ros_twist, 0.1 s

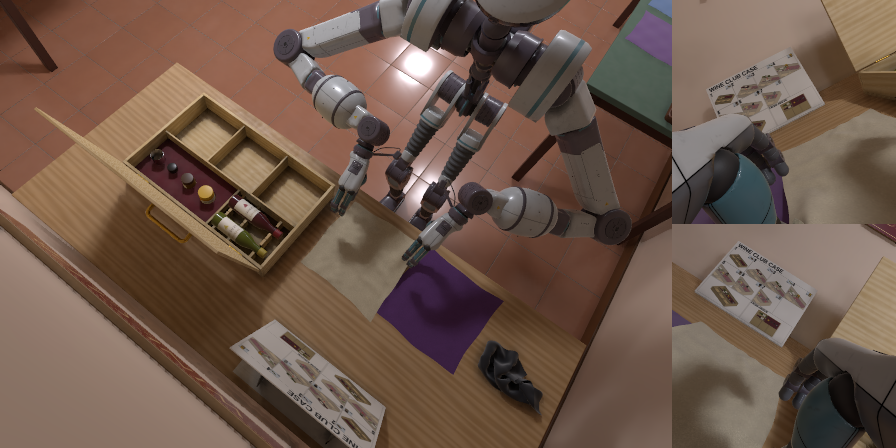R 560 -106 906, 30 7 -95, 95 6 31, 60, tips 21 18 153, 30 98 155, 6 98 155. L 562 164 908, 30 -15 -94, -95 2 -31, 60, tips 21 -18 153, 30 -99 154, 6 -98 154. Base. Camera 1156 166 2197, -36 -18 -91, -59 80 8

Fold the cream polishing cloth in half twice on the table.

right_twist: {linear: {x: -0.015, y: 0.029, z: -0.032}, angular: {x: 0.00, y: 0.26, z: 0.00}}
right_gripper: {position: 0.060}
right_thumb: {thumb_x: 0.000, thumb_y: 0.000, thumb_z: 0.000}
right_index: {index_x: 0.000, index_y: 0.000, index_z: 0.000}
right_middle: {middle_x: 0.000, middle_y: 0.000, middle_z: 0.000}
left_twist: {linear: {x: 0.000, y: 0.000, z: 0.000}, angular: {x: 0.00, y: 0.00, z: 0.00}}
left_gripper: {position: 0.060}
left_thumb: {thumb_x: 0.000, thumb_y: 0.000, thumb_z: 0.000}
left_index: {index_x: 0.000, index_y: 0.000, index_z: 0.000}
left_middle: {middle_x: 0.000, middle_y: 0.000, middle_z: 0.000}
cmd_vel: {linear: {x: 0.000, y: 0.000}, angular: {z: 0.00}}
